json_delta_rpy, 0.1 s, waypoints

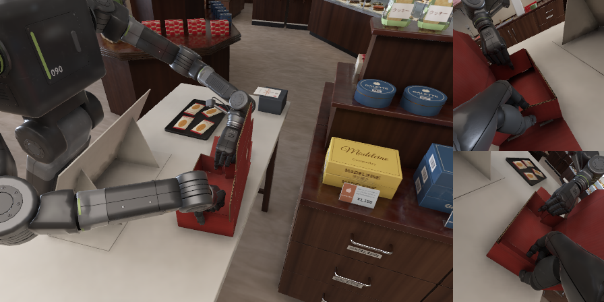R 471 -113 859, 1 -4 -100, -8 100 -4, 13, tips 15 32 125, 15 76 126, 6 44 74, -10 40 66, -22 39 60. L 437 109 848, -22 -12 -97, -10 99 -10, 0, tips 14 -40 124, 16 -52 126, 6 -45 63, -11 -41 63, -20 -39 54. Base. Camera 667 -560 1470, -22 75 -62, 96 29 1

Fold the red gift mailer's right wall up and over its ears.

{"right": {"position": {"x": 0.6, "y": -1.4, "z": -2.0}, "rotation": {"roll": -0.1, "pitch": 0.0, "yaw": -0.1}, "grip": 0.00, "thumb": {"thumb_x": 1.0, "thumb_y": 5.8, "thumb_z": -2.0}, "index": {"index_x": 1.0, "index_y": -10.0, "index_z": -2.0}, "middle": {"middle_x": 0.0, "middle_y": 0.0, "middle_z": -1.5}, "ring": {"ring_x": 0.0, "ring_y": 0.0, "ring_z": -1.5}, "little": {"little_x": 1.0, "little_y": 0.0, "little_z": -1.0}}, "left": {"position": {"x": -2.7, "y": 0.9, "z": -7.1}, "rotation": {"roll": 0.5, "pitch": 1.1, "yaw": -0.1}, "thumb": {"thumb_x": 0.7, "thumb_y": -12.0, "thumb_z": -4.1}, "index": {"index_x": 2.5, "index_y": 12.1, "index_z": -4.6}, "middle": {"middle_x": 0.0, "middle_y": 0.0, "middle_z": -0.1}, "ring": {"ring_x": 0.6, "ring_y": -0.2, "ring_z": -0.7}, "little": {"little_x": 0.6, "little_y": -0.6, "little_z": -0.2}}, "base": {"forward": 0.1, "left": -0.1, "turn_left": 0.0}}
